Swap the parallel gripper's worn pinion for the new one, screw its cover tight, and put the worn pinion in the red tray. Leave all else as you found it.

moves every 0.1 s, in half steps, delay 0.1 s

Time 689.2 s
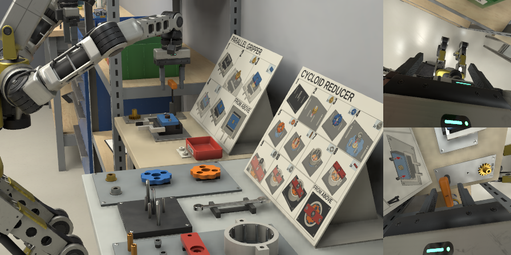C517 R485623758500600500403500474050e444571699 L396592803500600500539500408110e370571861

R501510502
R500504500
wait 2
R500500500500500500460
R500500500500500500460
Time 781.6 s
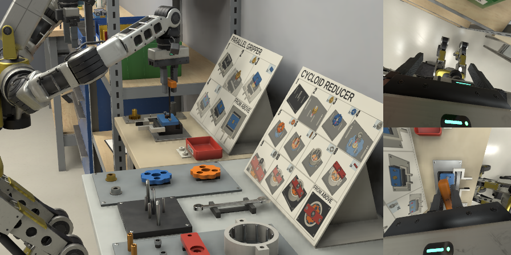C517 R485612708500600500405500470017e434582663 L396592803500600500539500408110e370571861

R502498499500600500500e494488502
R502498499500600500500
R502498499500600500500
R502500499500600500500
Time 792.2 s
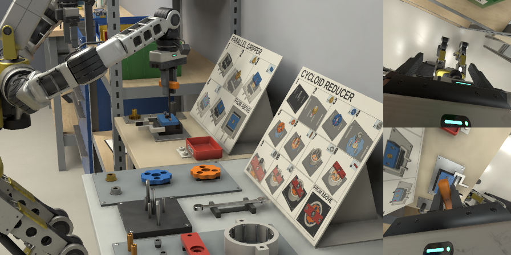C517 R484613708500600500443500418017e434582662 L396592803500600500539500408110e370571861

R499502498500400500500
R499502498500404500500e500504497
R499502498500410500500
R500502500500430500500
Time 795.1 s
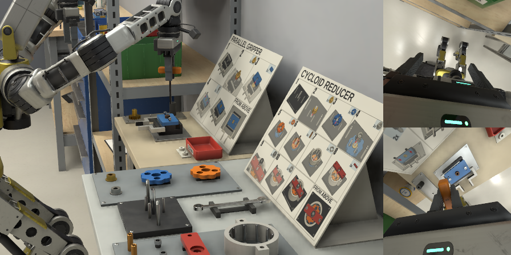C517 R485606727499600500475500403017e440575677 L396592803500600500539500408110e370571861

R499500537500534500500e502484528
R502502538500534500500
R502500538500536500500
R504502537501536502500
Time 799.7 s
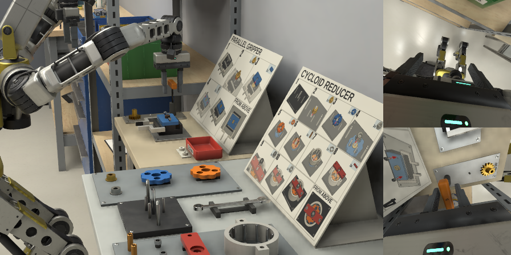C517 R485624758500600501403501474062e445574697 L396592803500600500539500408110e370571861

hold
hold
hold
hold
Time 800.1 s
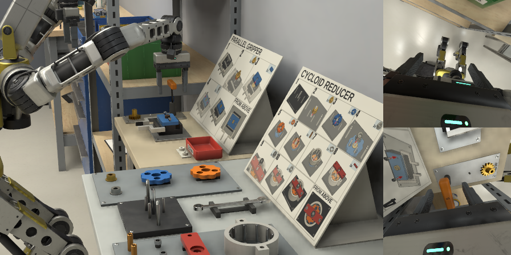C517 R485624758500600501403501474070e445574697 L396592803500600500539500408110e370571861

R502498489
R506494474
R508490453
R507488437
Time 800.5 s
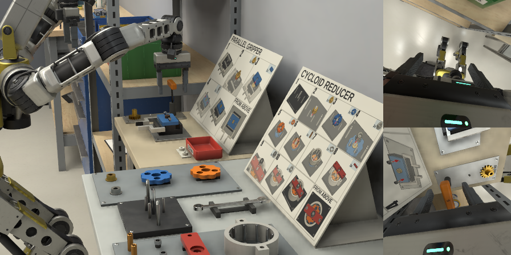C517 R486623754500600502403501474070e444574693 L396592803500600500539500408110e370571861

R504488426e483498446
R500492424498500501500e481500445
R496496425e481506442
R493502424e480510441
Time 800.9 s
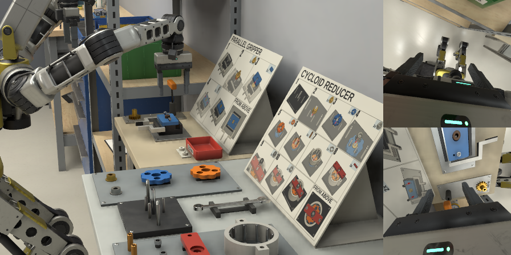C517 R486621738500600501403501474070e441575680 L396592803500600500539500408110e370571861

R490510426
R488518428
R487528436498500501500
R485536447
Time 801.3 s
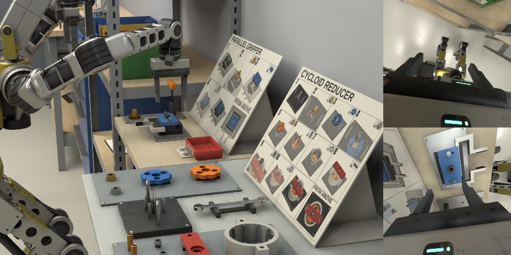C517 R485623723500600501403501474070e437578669 L396592803500600500539500408110e370571861

R490534468
R494528487
R499516498
hold
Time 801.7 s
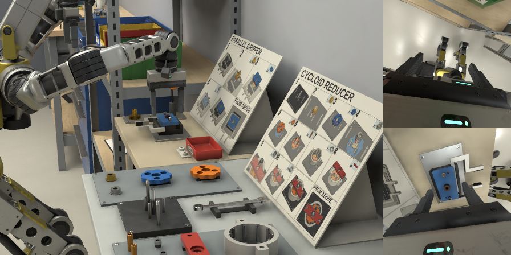C517 R482631716500600501403500474070e435583662 L396592803500600500539500408110e370571861

hold
hold
R500504500500500500490
R500508500
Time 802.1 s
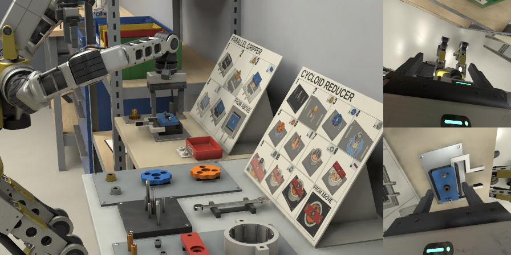C517 R482631716500600500403500474068e435583662 L396592803500600500539500408110e370571861

R500510500
R500512500
R502514499
R502512499
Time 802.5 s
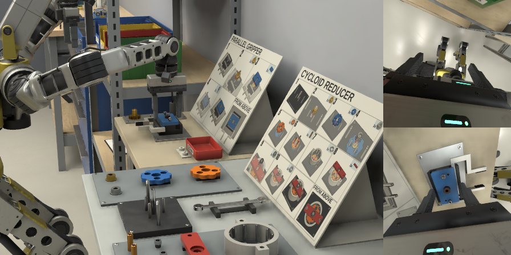C517 R483634716500600500403500474060e435584662 L396592803500600500539500408110e370571861

R502510499
R500508500e503510498
R500506500e503510498
Re503506500
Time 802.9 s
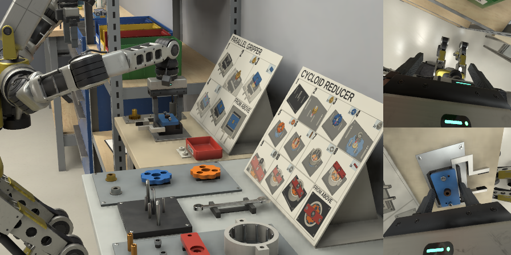C517 R483636716500600501403500474060e435586661 L396592803500600500539500408110e370571861

hold
hold
R500500500500500500460
R500500500499500498460
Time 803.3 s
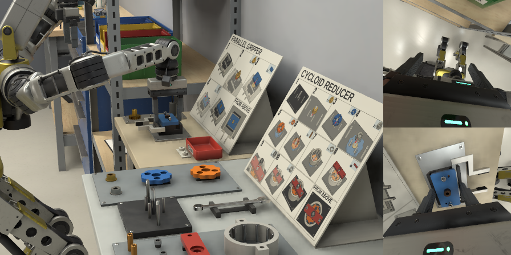C517 R483636716500600500403500474049e435586661 L396592803500600500539500408110e370571861

R503500500499500498490
R503500500500500500490
R502500499500500500490
hold
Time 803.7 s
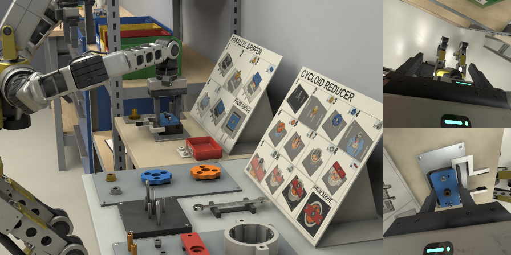C517 R483636716500600500404500474049e436586661 L396592803500600500539500408110e370571861

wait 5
R500496500
hold
R502494499
R502492499
R502492499
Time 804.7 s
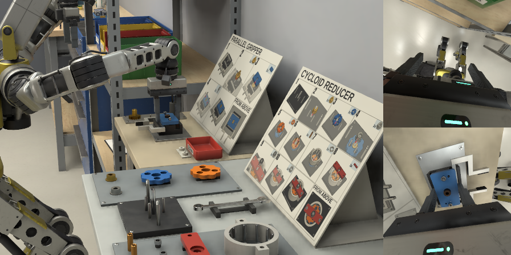C517 R483635716500600500404500474049e435586661 L396592803500600500539500408110e370571861

R500494500
R500494500
R500494500
hold
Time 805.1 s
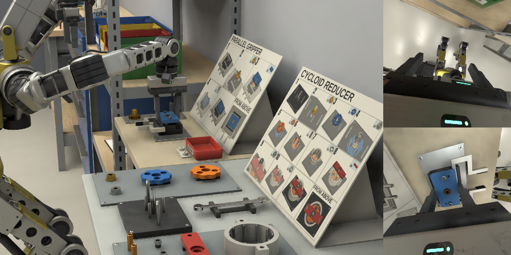C517 R483634716500600500403500474049e435586661 L396592803500600500539500408110e370571861

R500498500
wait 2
R500496500
R500494500
R500492500
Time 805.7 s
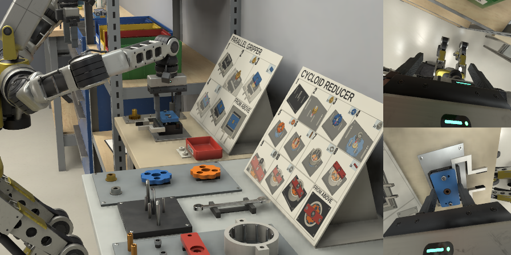C517 R483633716500600500403500474049e435585661 L396592803500600500539500408110e370571861

R500490500
R500488500
R500486500
R500484500
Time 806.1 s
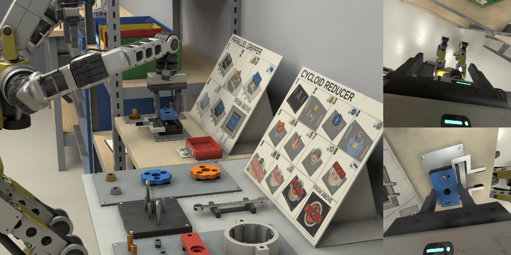C517 R483631715500600500403500474049e435585662 L396592803500600500539500408110e370571861

R500482500
R499484498
R497488492
R495488479
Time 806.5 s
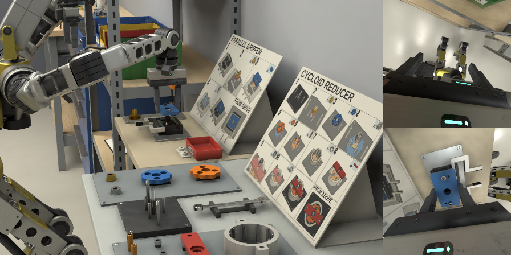C517 R483628715500600500403500474049e435584662 L396592803500600500539500408110e370571861

R492486464
R488490452
R488494445
R486498442
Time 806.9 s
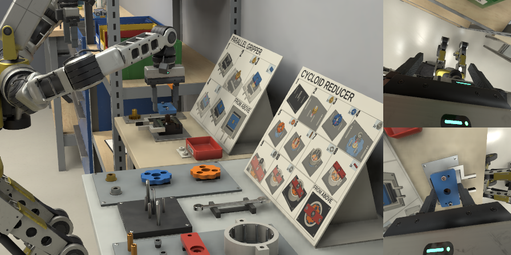C517 R481625706500600500403500474049e431587655 L396592803500600500539500408110e370571861

R486500442
R487504443
R487508443
R486512442
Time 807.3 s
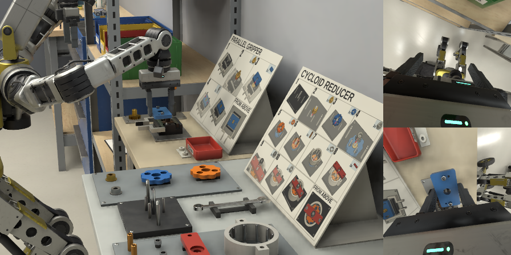C517 R478626695500600500403500474049e426592649 L396592803500600500539500408110e370571861

R486514442
R485518444
R486524449
R489534454
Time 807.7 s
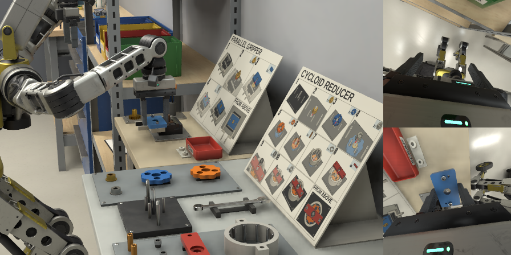C517 R475630681500600500403501474049e419603642 L396592803500600500539500408110e370571861

R491542460
R494544475
R498540487
R499530496
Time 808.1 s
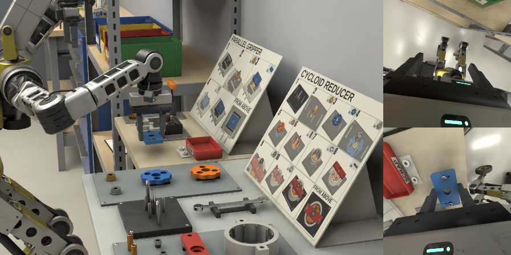C517 R473639673500600500403500474049e415610639 L396592802500600500539500408110e370571861

R500520497
R500508500
hold
hold
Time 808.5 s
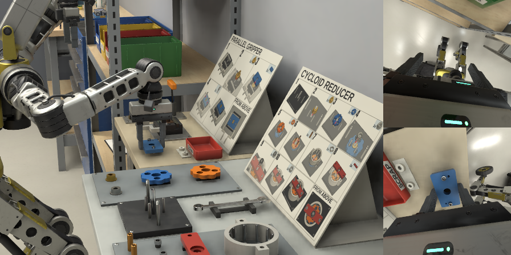C517 R473643673500600500403500474049e414611638 L396592803500600500539500408110e370571861

hold
R500500500
R500502500
R501504502
R501504502
R500504500
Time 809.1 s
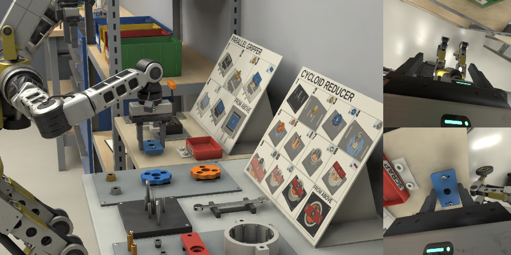C517 R473643673500600500403500474049e414611638 L396592803500600500539500408110e370571861

hold
R498502501
R498502501
R500502500
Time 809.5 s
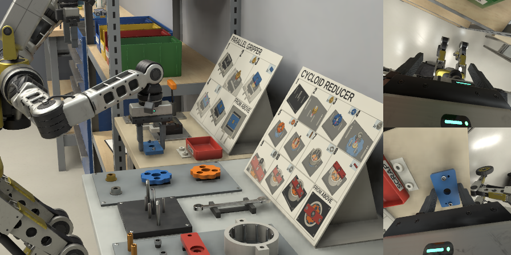C517 R473644673500600500403500474049e414611638 L396592803500600500539500408110e370571861

R500502500
R500502500
R500502500
hold
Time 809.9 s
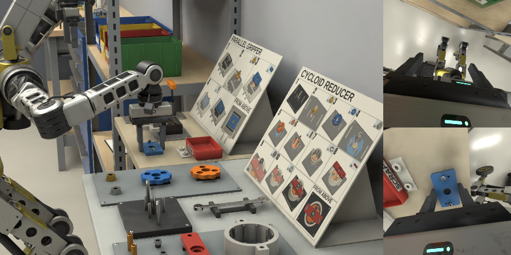C517 R473645673500600500403500474049e414612638 L396592803500600500539500408110e370571861

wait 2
R500502500500500500517
hold
R500502500
hold
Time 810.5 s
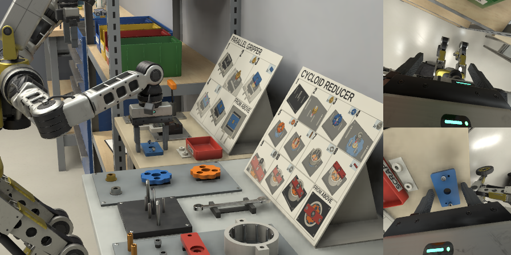C517 R473645673500600500403500474066e414611638 L396592803500600500539500408110e370571861

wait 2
R500492500
R500480500
R500462503
R500448507
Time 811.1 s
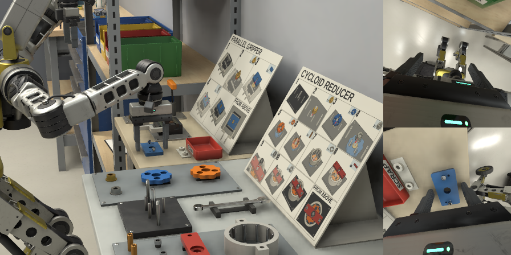C517 R473643673500600500403500474066e414611638 L396592803500600500539500408110e370571861

R506442518
R510444532500500500474
R512456548
R513468560e531452527
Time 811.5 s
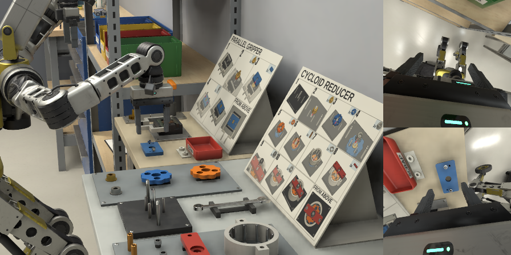C517 R475630679500600500403500474046e420602643 L396592803500600500539500408110e370571861

R515478566e527450528
R519486568e530456532
R518494571
R516498572
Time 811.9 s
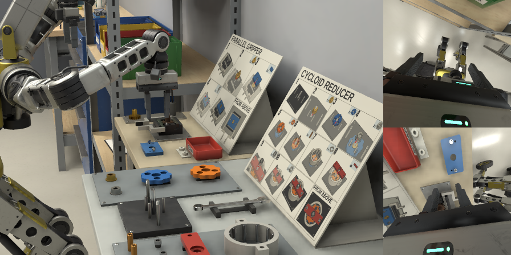C517 R478625694500600500403500474040e427592650 L396592803500600500539500408110e370571861

R516502572
R517508569
R513514564
R511518554
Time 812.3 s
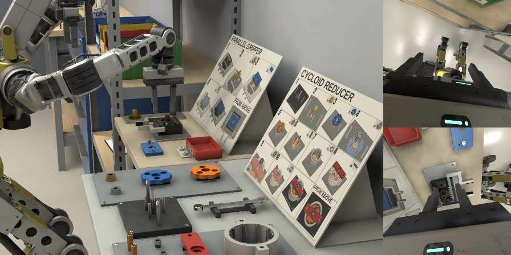C517 R481626707500600500403500474040e433588657 L396592803500600500539500408110e370571861

R507520534
R504518517
hold
hold
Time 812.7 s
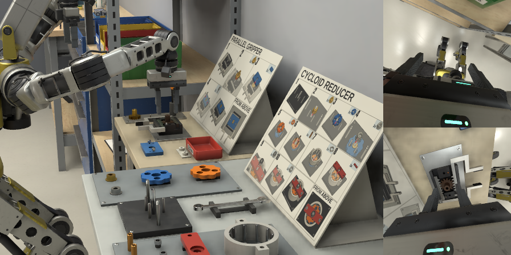C517 R483630716500600500403500474040e436587662 L396592803500600500539500408110e370571861

R500500500
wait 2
R502504499500500500488
R502508499
R500512497
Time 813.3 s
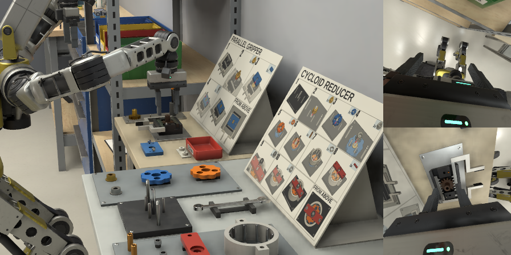C517 R483631716500600500403500474028e436587662 L396592803500600500539500408110e370571861

R499512498e498500497
R500512500e497496500
R498512501
R498512501
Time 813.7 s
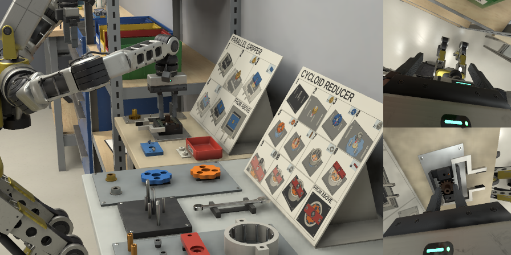C517 R483634716500600500403500474028e436587661 L396592803500600500539500408110e370571861

R499510498
hold
hold
R500500500500500500472
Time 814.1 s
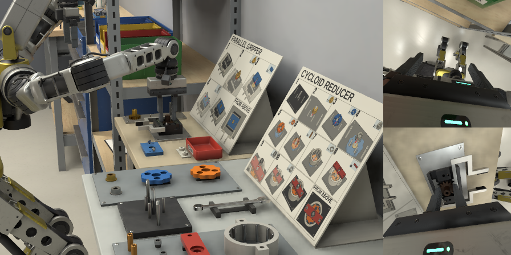C517 R483635715500600500403500474028e436588661 L396592803500600500539500408110e370571861

hold
hold
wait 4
R500498500
R500496500
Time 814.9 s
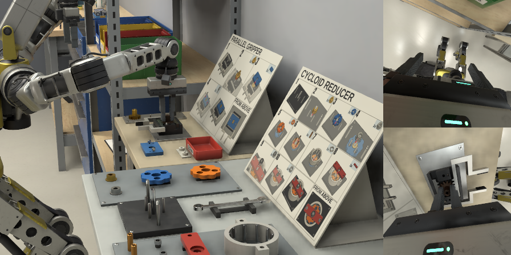C517 R483635715500600500403500474015e436588661 L396592803500600500539500408110e370571861

R500492500
R500490500
R500490500
R500488500
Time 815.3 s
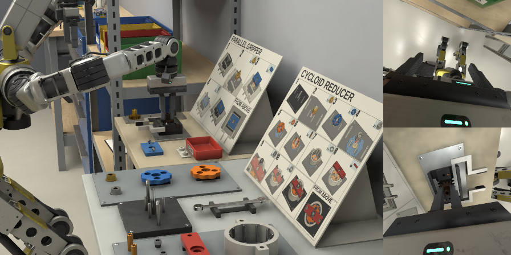C517 R483634715500600500403500474015e436587661 L396592803500600500539500408110e370571861

R500488500
R500488500
R500488500
R500484500
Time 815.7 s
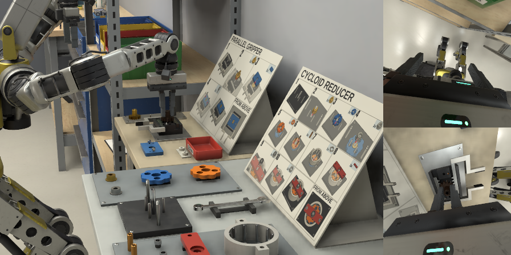C517 R483631715500600500403500474015e436586661 L396592803500600500539500408110e370571861

R500482500
R500484500
R500486500
R499490498
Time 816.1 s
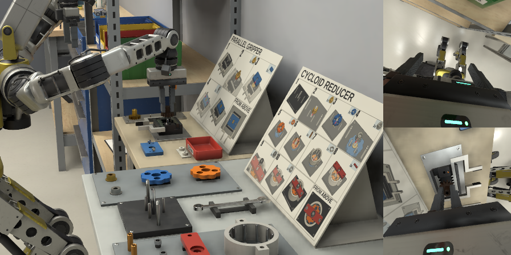C517 R483628715500600500403500474015e436585662 L396592803500600500539500408110e370571861

R499494498
hold
R500498500
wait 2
R503500493
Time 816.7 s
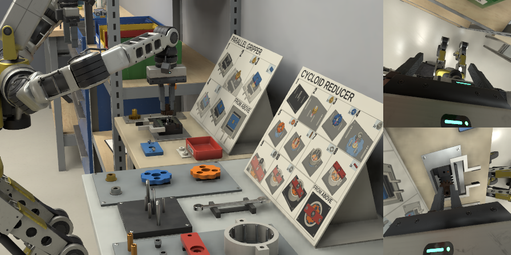C517 R482627715500600500403500474015e436585662 L396592803500600500539500408110e370571861

R506500484
R508498467
R510498456
R512498448
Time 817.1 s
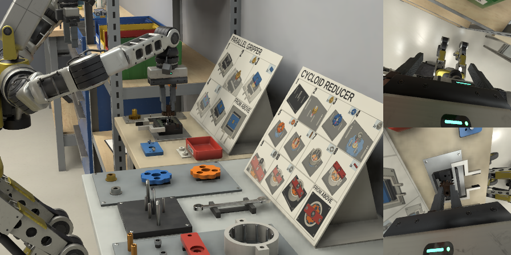C517 R484627710500600500403500474015e434587659 L396592803500600500539500408110e370571861

R513498446
R513500446
R513502446e490506485
R515504445e487506485
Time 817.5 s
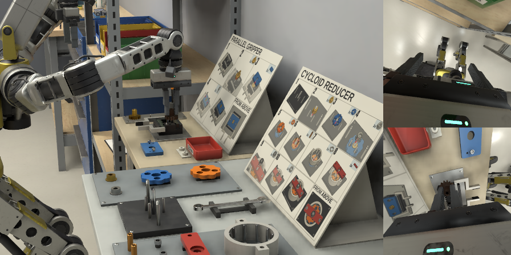C517 R487627698500600500403500474015e431590655 L396592803500600500539500408110e370571861

R515510448
R513526456
R510540466
R506546481
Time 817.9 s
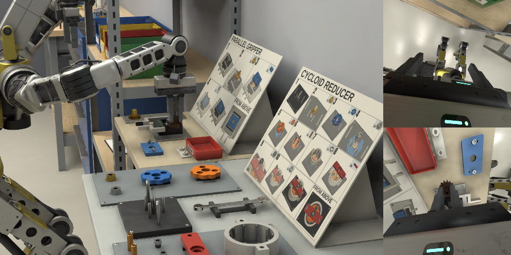C517 R490631688500600500403500474015e430593652 L396592803500600500539500408110e370571861

R503546493
R502534499
R501522502
R500512503
